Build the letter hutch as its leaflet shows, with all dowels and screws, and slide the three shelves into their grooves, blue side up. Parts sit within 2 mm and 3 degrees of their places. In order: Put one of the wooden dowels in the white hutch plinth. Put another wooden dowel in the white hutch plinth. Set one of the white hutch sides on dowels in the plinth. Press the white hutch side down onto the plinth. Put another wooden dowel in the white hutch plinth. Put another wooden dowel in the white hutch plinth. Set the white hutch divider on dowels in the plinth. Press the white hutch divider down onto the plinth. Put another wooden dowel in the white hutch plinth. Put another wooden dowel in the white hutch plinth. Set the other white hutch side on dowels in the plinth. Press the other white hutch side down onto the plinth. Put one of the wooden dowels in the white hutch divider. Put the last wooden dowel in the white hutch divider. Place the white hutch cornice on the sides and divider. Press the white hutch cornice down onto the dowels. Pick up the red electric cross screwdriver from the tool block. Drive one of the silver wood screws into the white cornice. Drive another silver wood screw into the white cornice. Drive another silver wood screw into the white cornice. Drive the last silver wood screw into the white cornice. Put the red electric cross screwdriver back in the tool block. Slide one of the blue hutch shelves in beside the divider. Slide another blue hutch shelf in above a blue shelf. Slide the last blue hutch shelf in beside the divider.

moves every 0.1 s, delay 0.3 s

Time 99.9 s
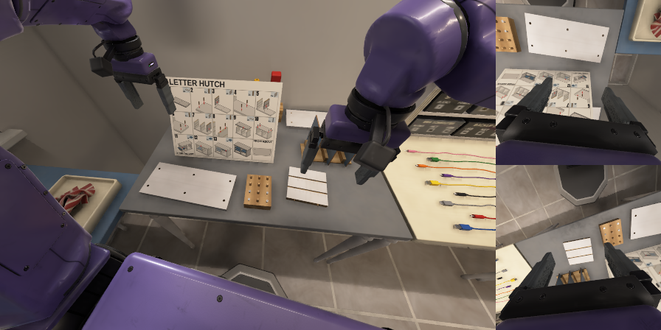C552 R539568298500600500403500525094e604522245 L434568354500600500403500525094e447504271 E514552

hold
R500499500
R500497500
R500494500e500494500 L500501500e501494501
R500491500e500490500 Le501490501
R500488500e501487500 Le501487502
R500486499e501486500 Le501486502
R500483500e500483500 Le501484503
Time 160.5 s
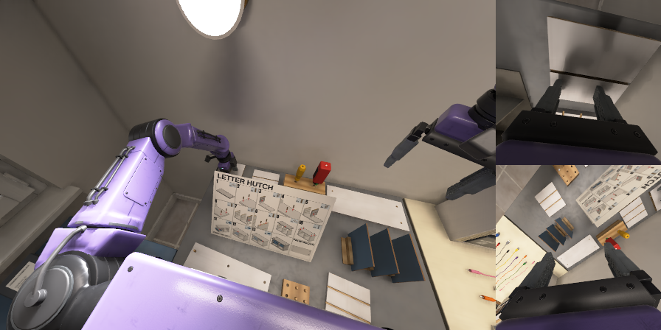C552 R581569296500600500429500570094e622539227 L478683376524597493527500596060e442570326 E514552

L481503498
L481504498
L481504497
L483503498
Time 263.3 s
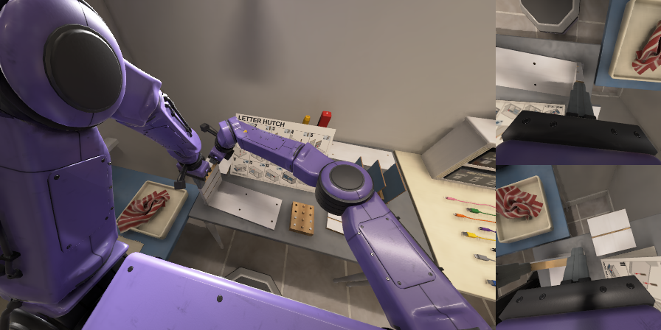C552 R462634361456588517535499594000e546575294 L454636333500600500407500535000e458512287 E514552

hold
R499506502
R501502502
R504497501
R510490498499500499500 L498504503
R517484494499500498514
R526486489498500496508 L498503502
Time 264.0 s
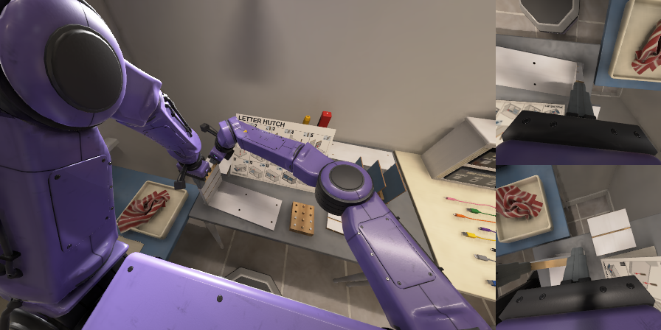C552 R462634361456588517535500594000e547574294 L454636333500600500407500535000e459512286 E514552

R533491486497500494507 L498502501
R537496483496500492500 L498501501
R538498482496500492506 L498500501
R538498481496500492500 L498498500
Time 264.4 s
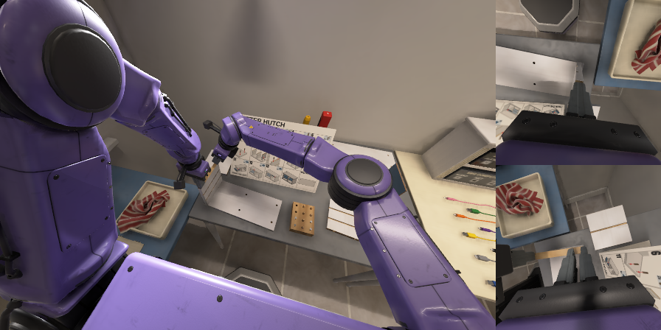C552 R470629358459590516535500594006e557568295 L454636333500600500407500535000e458512286 E514552

R539497481497500492504 L497496500
R540498480497500491500 L497496499
R540501480497500492500 L497496499
R539506481497499493500 L498496499
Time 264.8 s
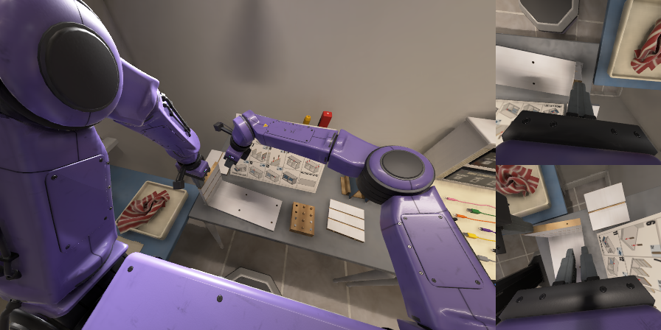C552 R482628351467593513536500593014e566563293 L454636333500600501407500535000e458512285 E514552

R538511483497499494500 L498496500
R538514484497499495500 L497495500
R538516484498499495500 L496495500
R537516483498498495500e523495490 L496494500
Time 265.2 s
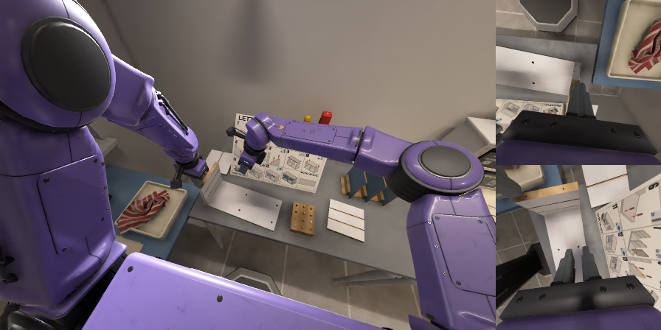C552 R496628344476597510535500594018e576558291 L453634333500600501407500536000e458511284 E514552

R537515483498498495500 L496494499
R536515483498498495500 L496494499
R536516483498498495500 L496494499
R536516484498498495500 L497494500
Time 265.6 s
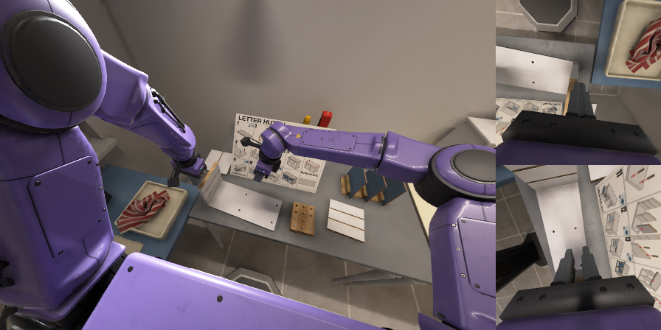C552 R512634337482598507534500594018e588556286 L451631333500600501407500536000e457510282 E514552

R536516484498499495500 L497495500
R536516484498499495500 L497495500
R536516483498498495500 L497496499
R536516483498498495500 L497496499
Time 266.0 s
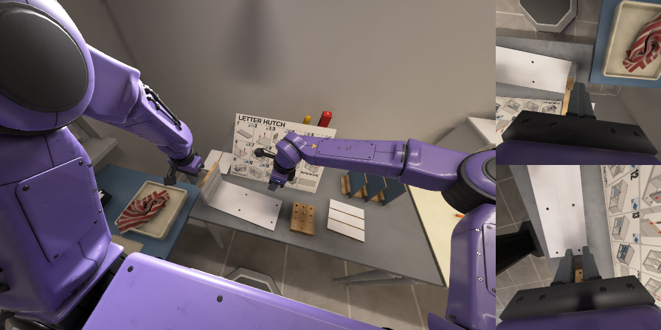C552 R523639332487599504532500595018e594556283 L450629333500600501407500536000e456509280 E514552

R536516483498498495500 L497496499
R535515483499498496500 L498496500
R535516484499499496500 L498497500
R532519485499499496500 L498498500
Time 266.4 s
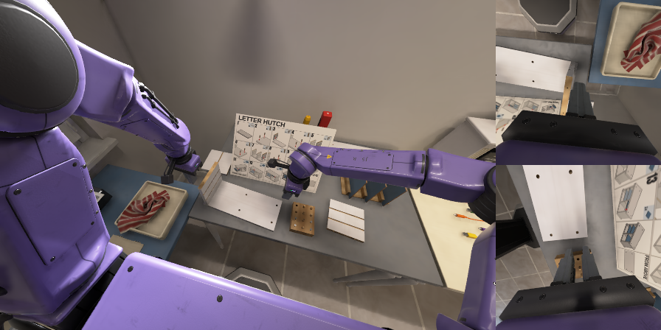C552 R539645325494600502529500596018e603556276 L449627333500600501407500536000e456508279 E514552

R529523488498499496500 L498498499
R521528492
R514531496 L499499500
R508527498
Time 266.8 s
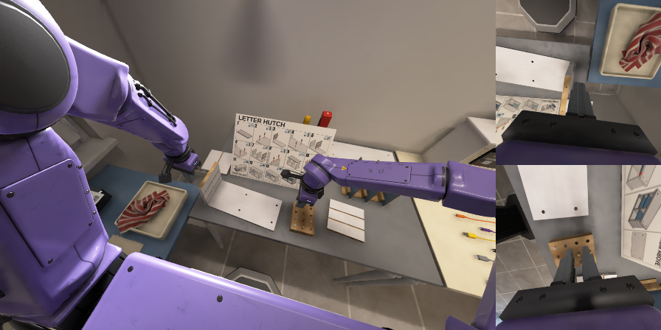C552 R551652319499600501528500596018e609557271 L448626333500600501407500536000e455507278 E514552

R503520499 L500499500
R501510500
L500500499
hold
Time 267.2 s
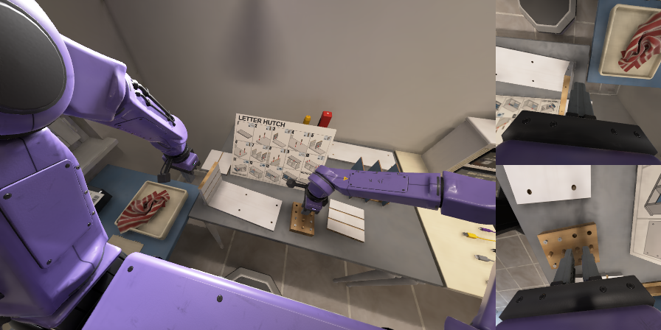C552 R556661317500600499527501596018e610561272 L448626332500600501407500536000e455507278 E514552

hold
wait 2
R500499498
R500499497
hold
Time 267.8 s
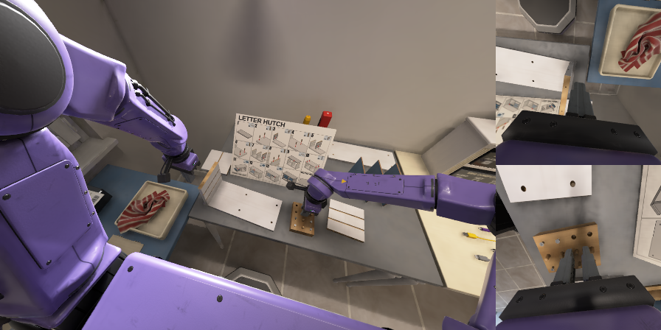C552 R556664317500600500527500596018e610562272 L448626332500600501407500536000e455507277 E514552

R500499499
hold
hold
hold
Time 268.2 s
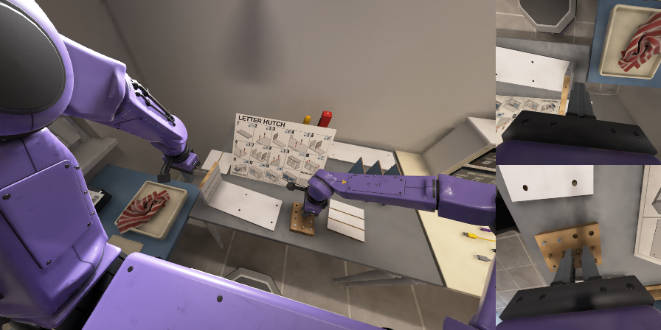C552 R556663316500600500527500596018e610562272 L448626332500600501407500536000e455507277 E514552

R500503500
R500506500
R499508500
R499508500
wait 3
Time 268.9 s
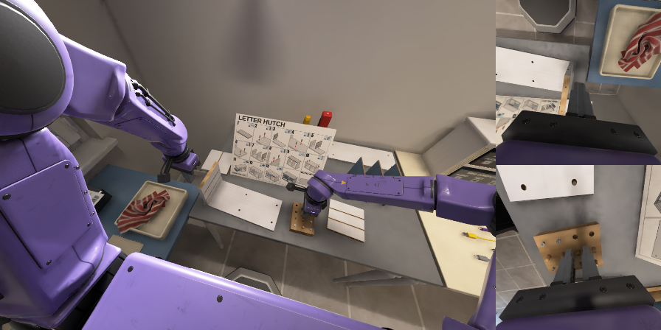C552 R556665317500600499527500596018e609563273 L448626332500600501407500536000e455507278 E514552

R500500499500500500482
hold
R500500500
hold
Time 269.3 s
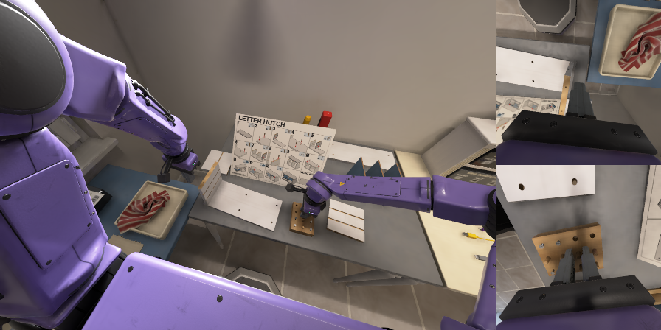C552 R556666316500600499527500596009e609563273 L448626332500600501407500536000e455507278 E514552

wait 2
R500494500
R500487500
R499475500
R496470501500499500500
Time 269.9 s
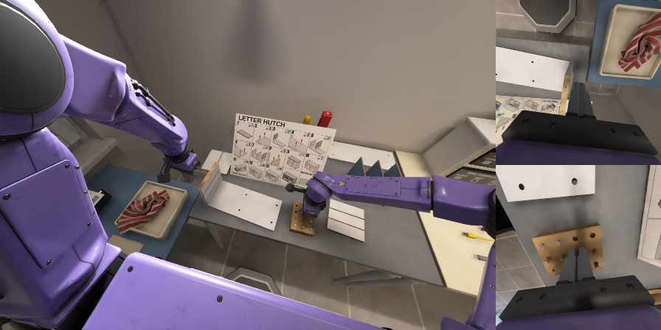C552 R556666316500600499527501596006e609563273 L448626332500600501407500536000e455507278 E514552

R487474505500493500500
R477486509500487500500
R470495513500483500500
R467499514500481500500
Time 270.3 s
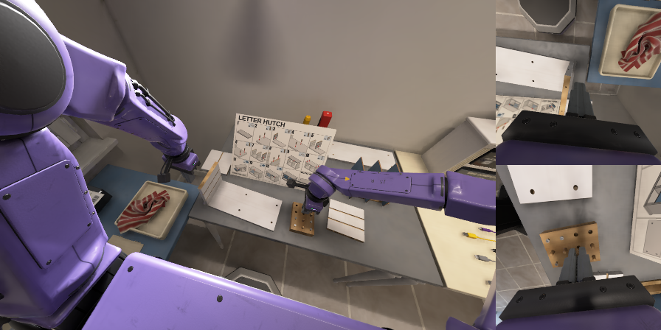C552 R554656317500600500525500597006e610558271 L448626332500600501407500536000e455507278 E514552

R466500514500481500500
R466501514501481501500
R466501514501481501500
R466501514500481501500
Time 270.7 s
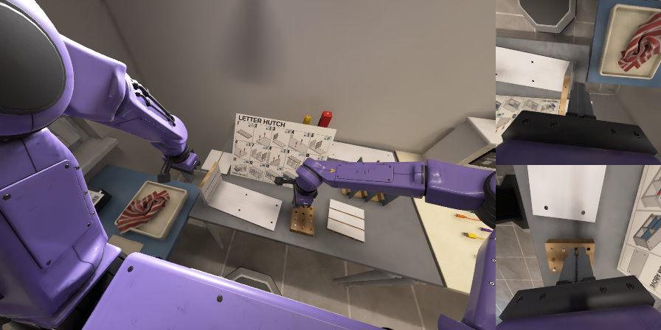C552 R544655321500600500505500600006e604558277 L448626332500600501407500536000e455507277 E514552

R466500515500481500500
R466499516501482500500
R466500515501482500500
R467500515501481501500
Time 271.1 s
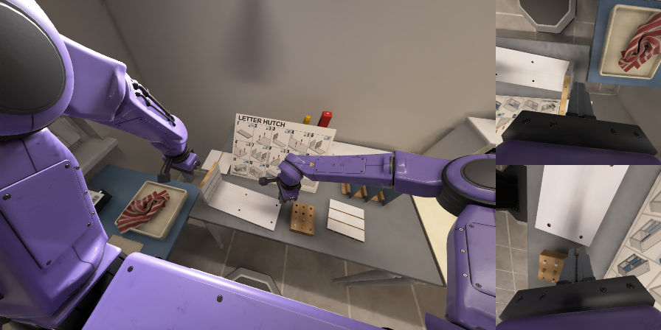C552 R530655328500600499477501597006e590560286 L448626332500600501407500536000e455507277 E514552

R466500514500481501500
R466500514500481501500
R466501514501482500500
R465504513501484500500
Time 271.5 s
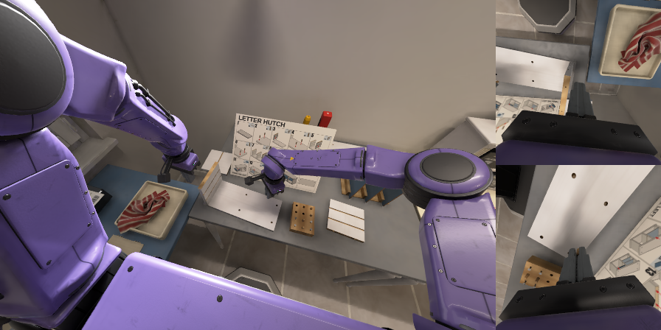C552 R519655333500600500457500590006e582562290 L448626332500600501407500536000e455507277 E514552

R465512512501489500500
R466518511
R474518508
R482514505
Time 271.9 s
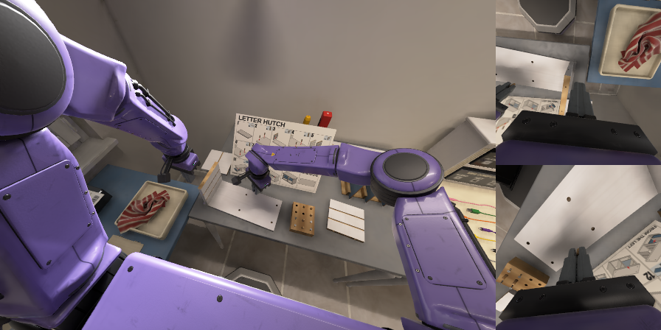C552 R506656338500600500438500579006e570565293 L448626332500600501407500536000e455507277 E514552

hold
R497503500
hold
hold
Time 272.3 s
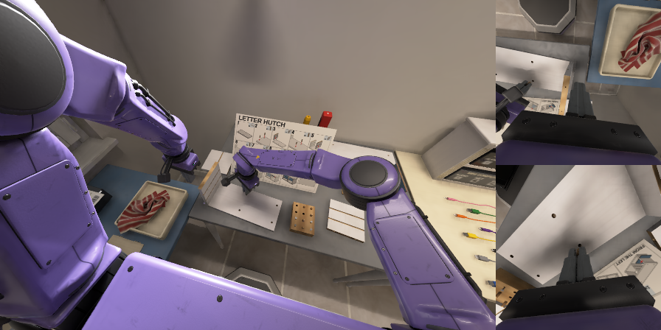C552 R497662340500600500436500577006e559572294 L448626332500600501407500536000e455507277 E514552

hold
R501502500
R501505501
R501507501
R499507502
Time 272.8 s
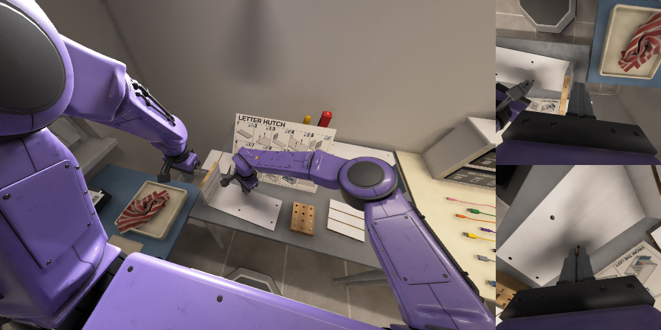C552 R497663340500600500436500577006e558573294 L448626332500600501407500536000e455507277 E514552

hold
hold
R500500500
hold
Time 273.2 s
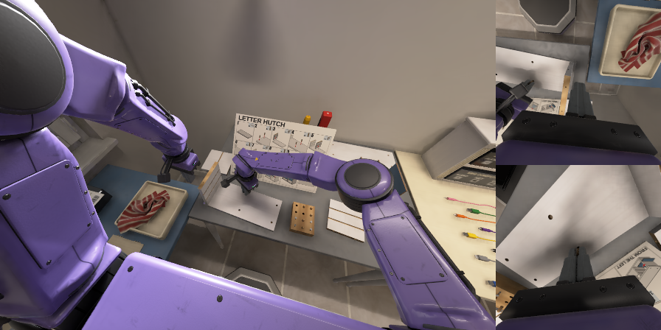C552 R497665341500600500436500577006e557575294 L448626332500600501407500536000e455507277 E514552

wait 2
R500501500
R500502500
hold
R500502500
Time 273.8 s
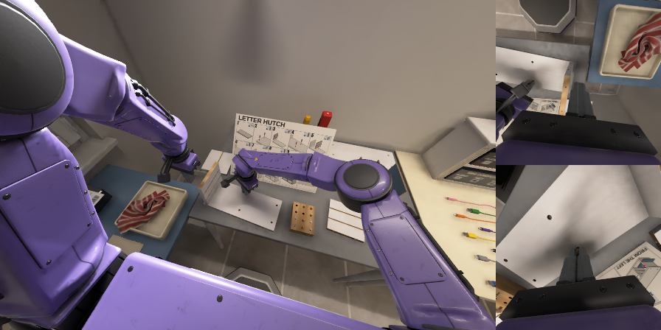C552 R497665341500600500436500577006e557575294 L448626332500600501407500536000e455507277 E514552

hold
R500502500
R501502499
hold
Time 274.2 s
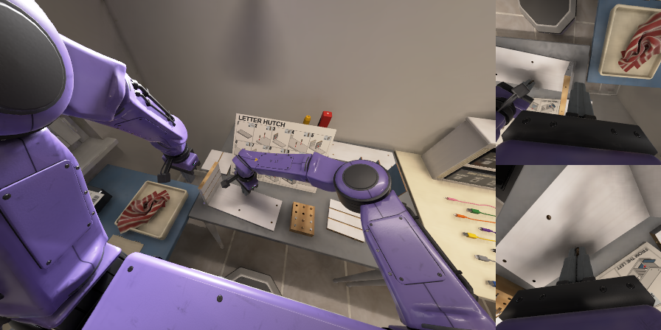C552 R497666341500600500436500577006e557575294 L448626332500600501407500536000e455507277 E514552

R500502500
R500502500
R500503500
R500503500
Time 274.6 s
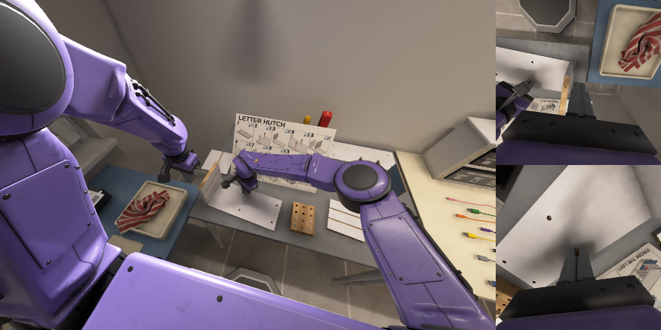C552 R497667341500600500436500577006e557576295 L448626332500600501407500536000e455507278 E514552

R500504500
R500504500
R500504500
R500505500
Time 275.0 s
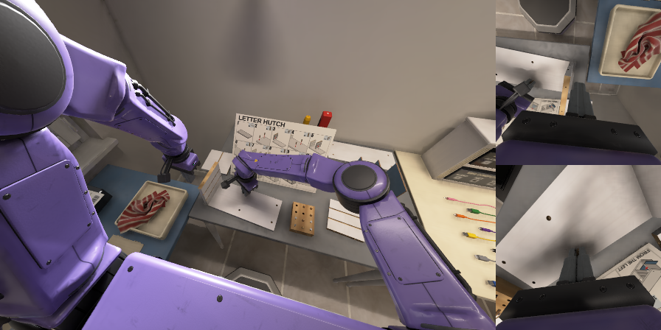C552 R497667341500600500436500577006e557576295 L448626332500600501407500536000e455507278 E514552

hold
R500506500
hold
R500506500
R500506500
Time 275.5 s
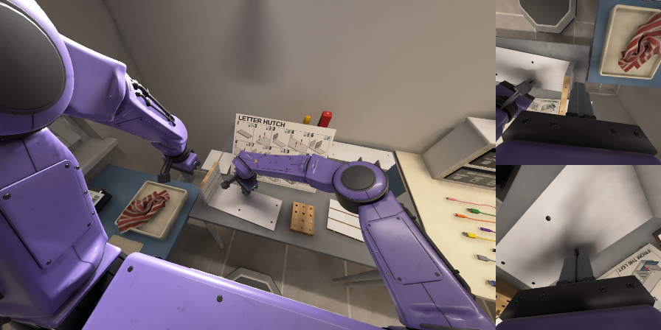C552 R497668341500600501436499577006e556576295 L448626333500600501407500536000e455507278 E514552

R500507500
R500507500
R500508500
hold
R500508500
R500508500
R500509500
R500509500
R500510500
R501510500
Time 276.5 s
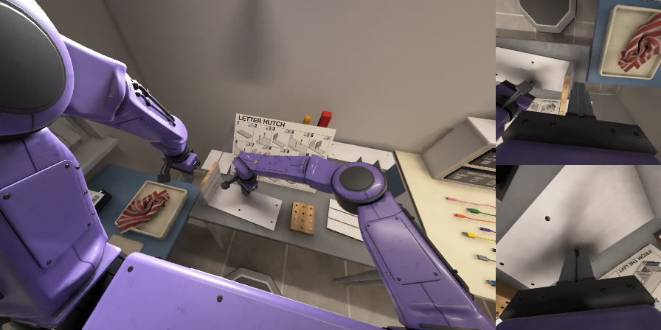C552 R497669342500600501436499577006e556577295 L448626333500600501407500536000e455507278 E514552

R500511500
R500511500
R500512500
R500501501
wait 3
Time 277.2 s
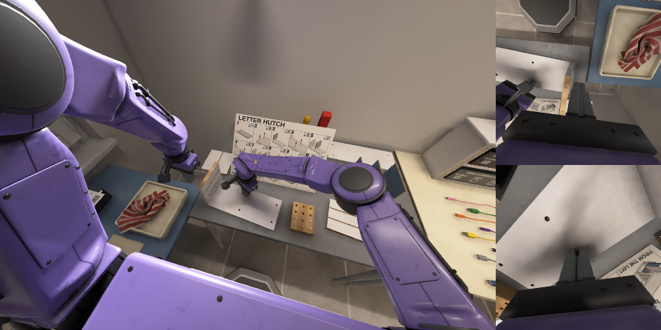C552 R496669342500600501436499577006e556577295 L448626333500600501407499536000e455507279 E514552

hold
hold
R501501499
R500501499
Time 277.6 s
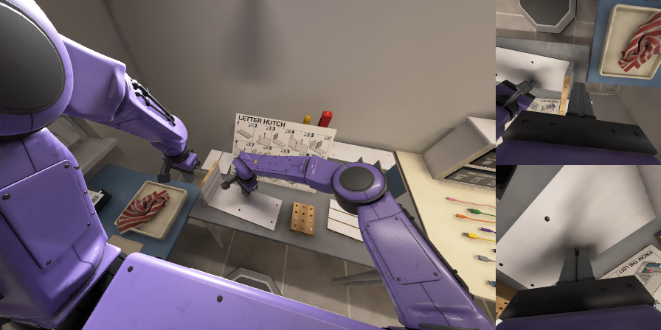C552 R497669341500600500436500577006e556577294 L448626332500600501407500536000e455507278 E514552

R500503499
hold
R501505499
hold
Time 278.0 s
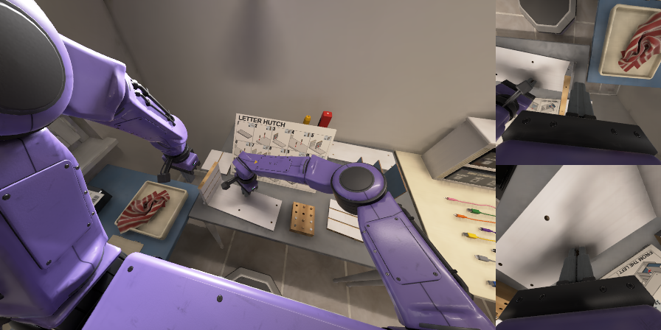C552 R497669341500600500436500577006e556577294 L448626332500600501407500536000e455507277 E514552

R500507499
R500508500
R501509500
hold
R501510500
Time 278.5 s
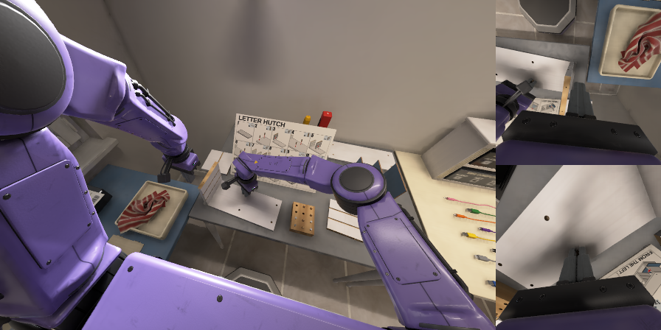C552 R497669342500600501436499577006e556578295 L448626333500600501407500536000e455507278 E514552

hold
R501510499
R501511499
hold
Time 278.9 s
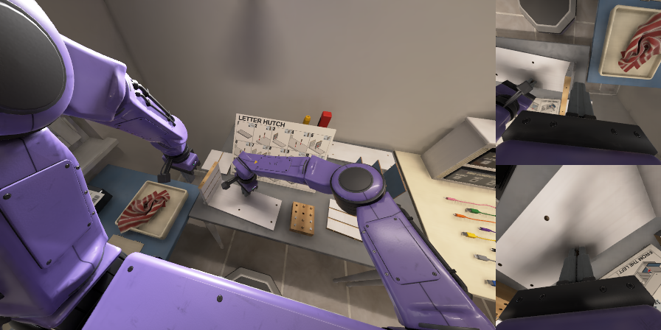C552 R497669342499600501436499577006e556578295 L448626333500600501407500536000e455507278 E514552

hold
R501512499
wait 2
R501512499
hold
R501512499
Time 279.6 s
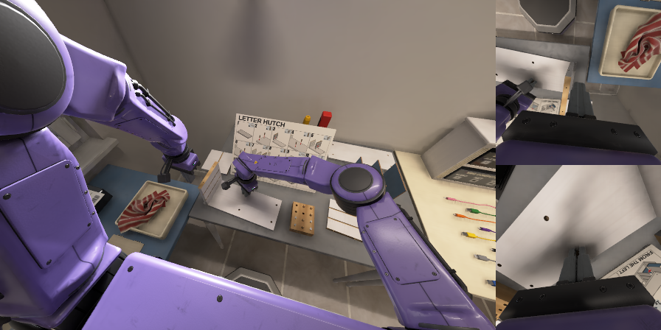C552 R497670342500600501436499577006e556578295 L448626333500600501407500536000e455507278 E514552

hold
hold
hold
R501510499
R501509499
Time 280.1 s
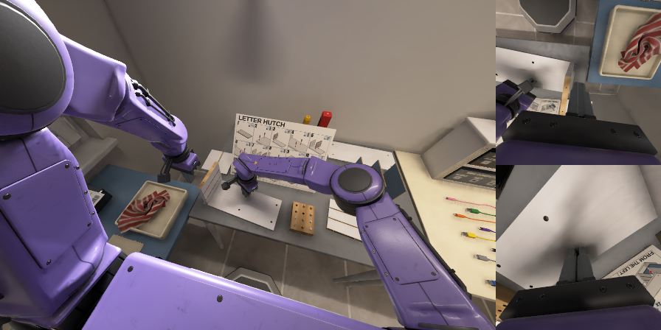C552 R497670342500600501436499577006e556578295 L448626333500600501407500536000e455507278 E514552

R501507499
R501506499
R501504499
R501503499499500500514
R501503499499500500512
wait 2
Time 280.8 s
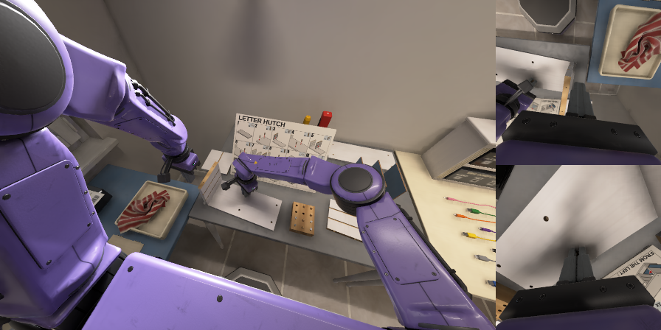C552 R497670341500600501436499577006e556578295 L448626332500600501407500536000e455507278 E514552

hold
hold
hold
hold
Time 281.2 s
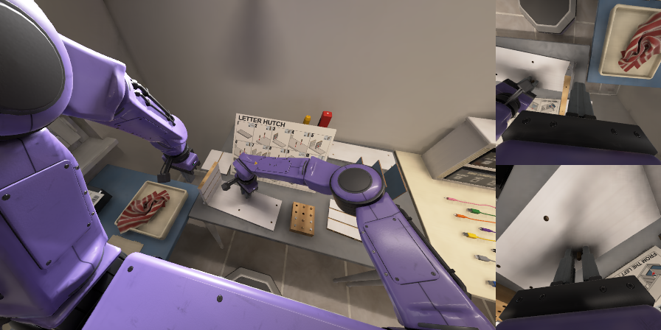C552 R497671341500600500436500577018e556578294 L448626332500600501407500536000e455507277 E514552

R500495501
R500488501
R500475500
R502467498500501500500
R512470493500506500500
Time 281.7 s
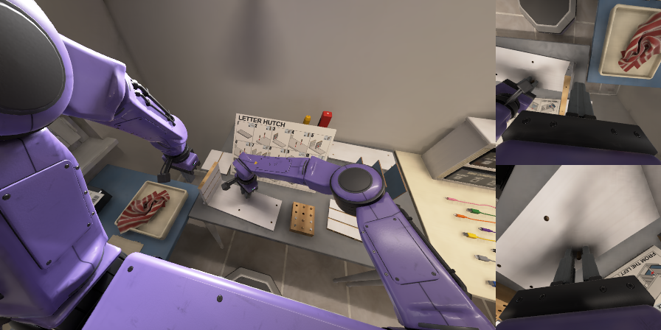C552 R497669341500600500436500577018e556577294 L448626332500600501407500536000e455507277 E514552

R523481487500512500500
R532491482500517500500
R536496479500519500500
R538498478499520500500
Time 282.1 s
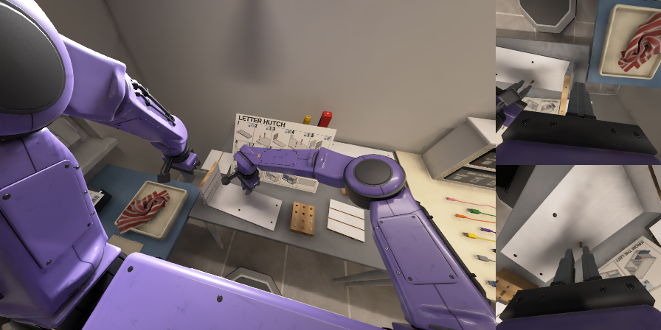C552 R501659339500600501442499581018e564569294 L448626332500600501407500536000e455507278 E514552

R537499477499520500500
R538499476499520500500
R539499477499520500500
R539500477499521500500
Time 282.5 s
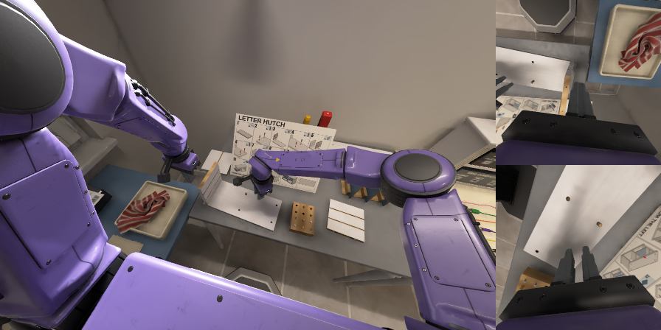C552 R514657331499600501464499593018e578564291 L448626332500600501407500536000e455507278 E514552

R539500479499521499500
R538500479499520499500
R537499480500520499500
R537499478500520500500
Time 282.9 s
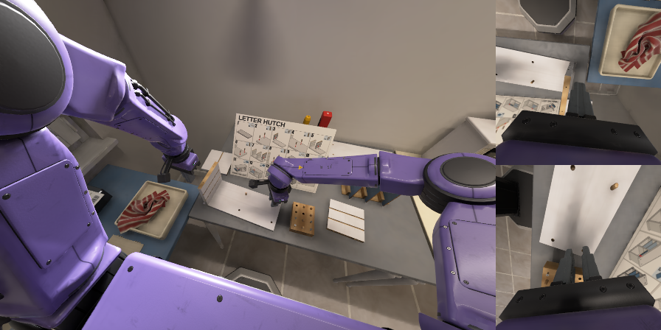C552 R526657324499600501486499599018e589562287 L448626332500600501407500536000e455507278 E514552

R537499478500520500500
R538501479499517500500
R537506482499513499500
R530516487499508499500
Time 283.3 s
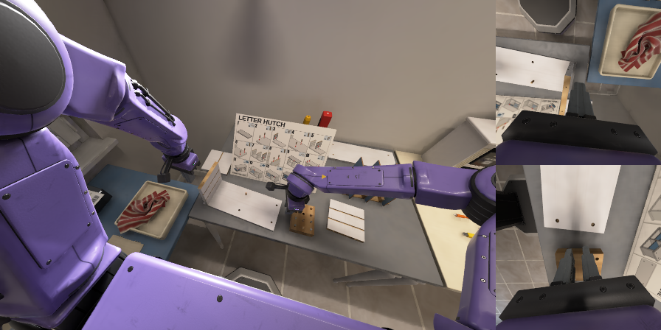C552 R542656315500600501515499599018e604559276 L448626332500600501407500536000e455507278 E514552

R520524492
R510524497
R504518500
R501510500
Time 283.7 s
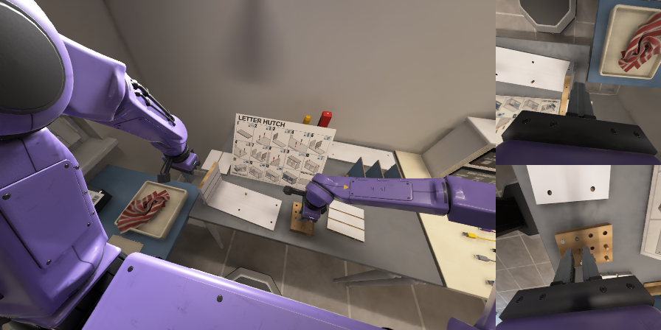C552 R552660310500600500527500596018e611559270 L448626332500600501407500536000e455507278 E514552

R500504500
hold
hold
hold
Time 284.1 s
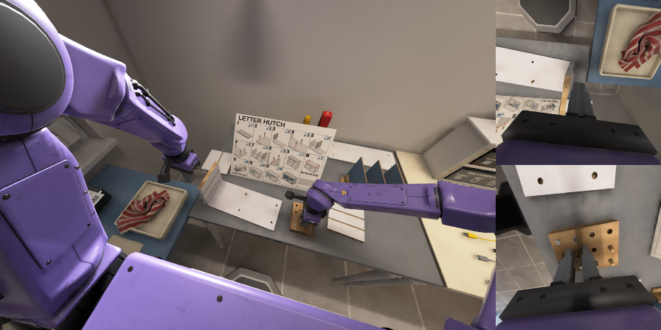C552 R554666309500600500527500596018e611563271 L448626332500600501407500536000e455507277 E514552

R500500500500500500482
hold
hold
hold
hold
